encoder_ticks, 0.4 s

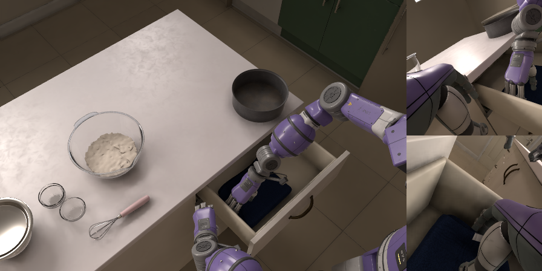R joints 51 60 -87 83 93 -13 -36, 394 -281 764, 0 -1 -100, 74 67 0, 58, tips 15 10 124, 21 83 125, 4 84 126, -12 84 121. L joints 90 -5 -135 42 -165 -35 -91, 506 -151 904, -10 -29 -95, -24 93 -26, 45, tips 15 -17 124, 21 -77 125, 4 -77 125, -13 -78 121. Torso joints 524. Camera 510 310 2047, 3 -57 -82, -100 -5 0
2630,2728,1062,2992,3111,1897,1641,58,15,10,124,21,83,125,4,84,126,-12,84,121,3077,1993,506,2526,171,1652,1013,45,15,-17,124,21,-77,125,4,-77,125,-13,-78,121,524

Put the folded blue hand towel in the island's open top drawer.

2648,2748,1053,3024,3066,1889,1697,59,15,10,124,21,84,125,4,85,125,-12,84,121,3077,1993,506,2526,171,1652,1013,46,15,-16,124,21,-77,125,4,-77,125,-12,-77,122,524
